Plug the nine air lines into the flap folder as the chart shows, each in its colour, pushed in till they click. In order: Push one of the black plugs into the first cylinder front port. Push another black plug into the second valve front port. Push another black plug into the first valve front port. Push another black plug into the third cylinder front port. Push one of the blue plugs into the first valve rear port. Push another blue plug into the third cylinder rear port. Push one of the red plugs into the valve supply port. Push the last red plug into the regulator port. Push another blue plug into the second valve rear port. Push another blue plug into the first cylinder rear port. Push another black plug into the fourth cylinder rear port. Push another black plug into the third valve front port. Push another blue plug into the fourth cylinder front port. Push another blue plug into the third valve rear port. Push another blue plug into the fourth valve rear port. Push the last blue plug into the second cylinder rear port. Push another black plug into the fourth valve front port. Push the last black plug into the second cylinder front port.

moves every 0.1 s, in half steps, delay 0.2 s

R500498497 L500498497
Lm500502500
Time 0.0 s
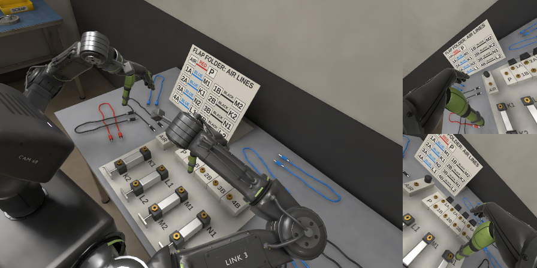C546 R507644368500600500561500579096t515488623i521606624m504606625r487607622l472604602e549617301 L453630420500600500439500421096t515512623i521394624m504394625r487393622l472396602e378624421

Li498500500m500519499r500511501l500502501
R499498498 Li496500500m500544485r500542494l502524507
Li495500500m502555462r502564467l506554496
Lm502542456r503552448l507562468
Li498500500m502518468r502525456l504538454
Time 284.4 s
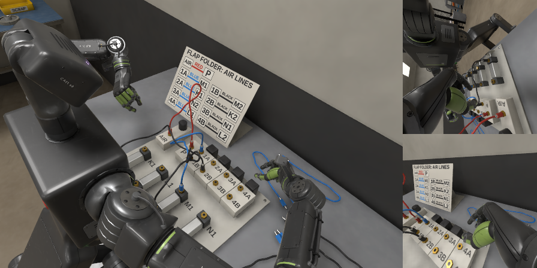C546 R556666374444573540558500581014t515527624i515567625m506544574r490540566l478539560e535630267 L443655436559578479534500594013t515473624i515433625m506456574r490459566l478460559e354620458

hold
hold
hold
B500500505
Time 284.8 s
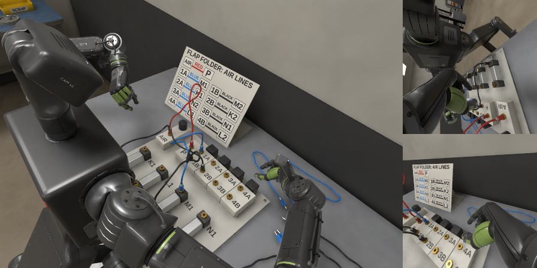C546 R556666374444573540558500581014t515527624i515567625m506544574r490540566l478539560e535630267 L442653435558579480533500594013t515473624i515433625m506456574r490459566l479461560e353619457

B500500519
B500500537
B500500550
B500500554
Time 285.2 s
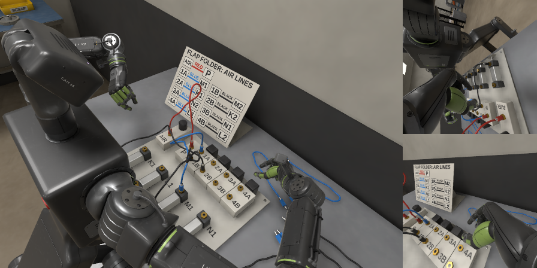C546 R555666377444573538556500583014t515527624i515567625m506544574r490540566l478539560e537630269 L440653435558579481531500595013t515473624i515433625m506456574r490459566l479461560e350619455

B500500550
B500500537
B500500519
hold
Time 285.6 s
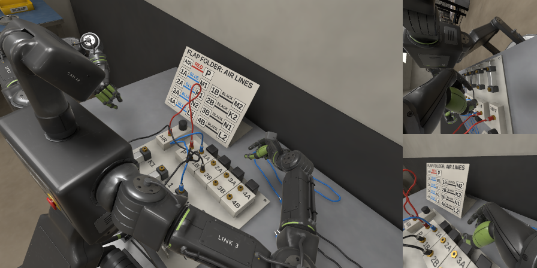C546 R548666396438573529543500590014t515527624i515567625m506544574r490540566l478539560e547630287 L425653437560579490516500599013t515473624i515433625m506456574r490459566l479461560e334619443

hold
hold
hold
hold
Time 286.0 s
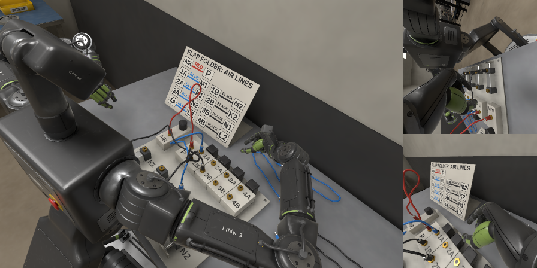C546 R546666400437573527540500592014t515527624i515567625m506544574r490540566l478539560e549630292 L422653437561579493513500599013t515473624i515433625m506456574r490459566l479461560e331619440

R533512508500512500500
R570528517499524498500
R584534521499528498500
R585534522499530498500
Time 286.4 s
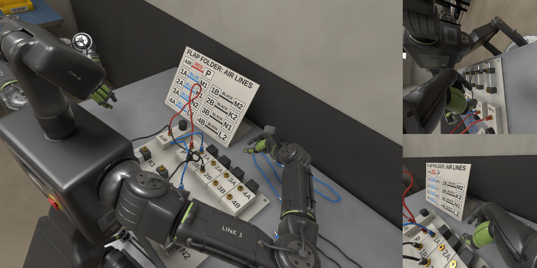C546 R552668402439573531545500589014t515527624i515567625m506544574r490540566l478539560e549631292 L422653437561579492513500599013t515473624i515433625m506456574r490459566l479461560e331619440

R585534522500530497500
R584536521500528497500t500501500
R579544519499520498500i500499500
R574550518500514500500
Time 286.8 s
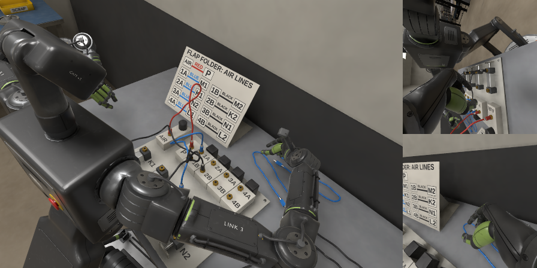C546 R571676407448574542563500577014t515527624i515567625m506544574r490540566l478539560e550634298 L422653437561579492513500599013t515473624i515433625m506456574r490459566l479461560e331619440

R571558521
R565560518500502497500
R540554510
R515544503e495518531
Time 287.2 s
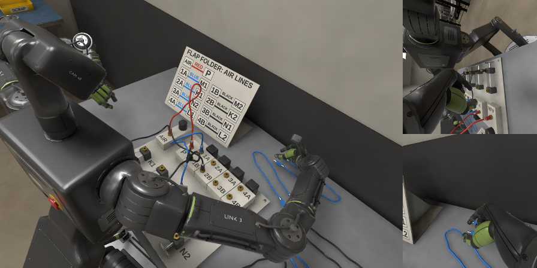C546 R587688412451574546569501572013t515528624i515566625m506544574r490540566l478539560e551641309 L422653437561579493513500599013t515473624i515433625m506456574r490459566l479461560e331619440

R503538500
R500532500
R499520498
R499506498
